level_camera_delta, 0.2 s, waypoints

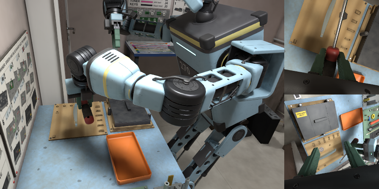R -87 261 879, 14 85 -51, 23 -53 -81, 54. L -172 417 650, -9 94 33, 91 -5 41, 27. Base. Camera 1399, 4 48 88, 100 -9 0

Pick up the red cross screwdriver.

R500500500500500500500 L512495519512463487474 B500500500
